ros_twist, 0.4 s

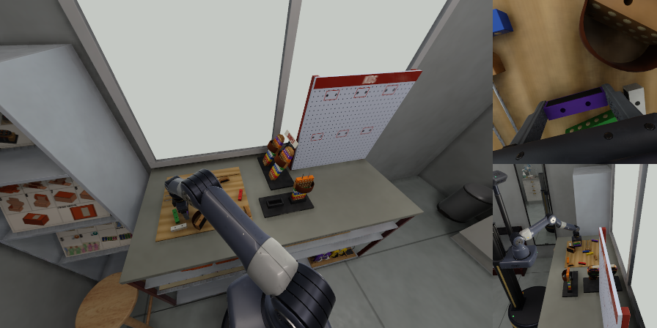R 571 362 31, 0 0 -100, -99 -10 0, 81. Base. Head -12 43. Camera 23 138 843, 72 -15 -68, -20 -98 0

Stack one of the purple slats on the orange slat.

twist: {linear: {x: 0.000, y: 0.000, z: 0.117}, angular: {x: 0.00, y: 0.00, z: 0.00}}
gripper: {position: 0.070}
cmd_vel: {linear: {x: 0.000, y: 0.000}, angular: {z: 0.000}}
head: {pan: 0.00, tilt: 0.00}
